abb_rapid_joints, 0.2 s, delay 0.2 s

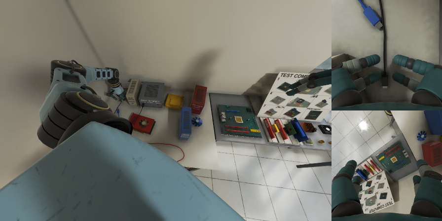R joints 94 27 -66 69 -96 115 131, 554 -173 426, 0 0 -100, 0 100 0, 112, tips 19 -66 131, 19 66 131, -19 66 131, -19 -66 131. L joints 28 78 -70 54 104 -61 -101, 275 636 19, -16 -6 -98, -34 94 0, 21, tips 19 19 108, 19 -18 108, -19 -18 108, -19 18 108. Torso joints 803. Base. Head 40 58. Camera 106 46 689, 40 34 -85, 64 -77 0
T_ROB_R: MoveAbsJ [94.2,26.7,-66.4,68.6,-96.1,115.0,131.3], vmax, fine, tool0;
T_ROB_R: g_MoveTo 111.7;
T_ROB_R: Set_thumb [18.6,-65.8,131.2];
T_ROB_R: Set_index [18.6,65.7,131.2];
T_ROB_R: Set_middle [-18.6,65.7,131.2];
T_ROB_R: Set_ring [-18.6,-65.7,131.2];
T_ROB_L: MoveAbsJ [28.4,77.9,-69.8,54.5,104.3,-60.7,-100.7], vmax, fine, tool0;
T_ROB_L: g_MoveTo 20.7;
T_ROB_L: Set_thumb [18.6,18.7,108.2];
T_ROB_L: Set_index [18.6,-18.2,108.4];
T_ROB_L: Set_middle [-18.6,-18.1,108.5];
T_ROB_L: Set_ring [-18.6,18.3,108.2];
Set_torso [803.3];
Set_base [0.0,0.0,0.0];
Set_head [40.0,58.0];

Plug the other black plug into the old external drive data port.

T_ROB_R: MoveAbsJ [94.2,26.8,-66.4,68.8,-96.1,115.1,131.4], vmax, fine, tool0;
T_ROB_L: MoveAbsJ [29.9,70.5,-69.1,44.5,102.8,-61.4,-103.3], vmax, fine, tool0;
T_ROB_L: g_MoveTo 11.7;
T_ROB_L: Set_thumb [18.6,15.1,108.2];
T_ROB_L: Set_index [18.6,-14.1,107.7];
T_ROB_L: Set_middle [-18.6,-13.9,107.8];
T_ROB_L: Set_ring [-18.6,13.9,107.6];
